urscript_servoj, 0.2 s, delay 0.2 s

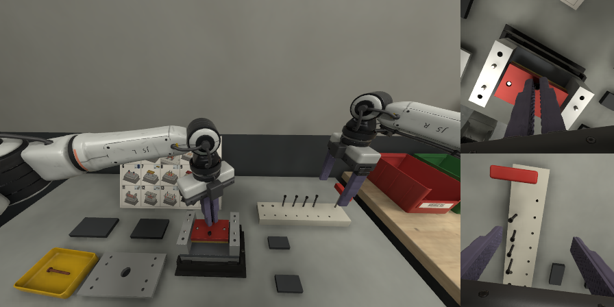R joints 102 51 -94 82 -83 96 -56, 521 -331 179, 0 0 -100, -100 4 0, 102. L joints 96 21 -90 96 -85 92 -70, 442 51 140, 0 0 -100, 58 -82 0, 9. Torso joints 394. Base. Camera 160 -1 527, 86 -1 -51, -1 -100 0
servoj([1.7868, 0.8903, -1.6460, 1.4381, -1.4506, 1.6815, -0.9833]) # right
rq_move(52) # right
servoj([1.6683, 0.3720, -1.5654, 1.6803, -1.4779, 1.6016, -1.2145]) # left
rq_move(238) # left
set_torso([0.394])
set_base([0.000, 0.000, 0.0000])

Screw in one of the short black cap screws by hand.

servoj([1.7852, 0.8906, -1.6466, 1.4388, -1.4514, 1.6795, -0.9830]) # right
servoj([1.6519, 0.3729, -1.5489, 1.6809, -1.4911, 1.6128, -2.0911]) # left
rq_move(255) # left
set_torso([0.395])
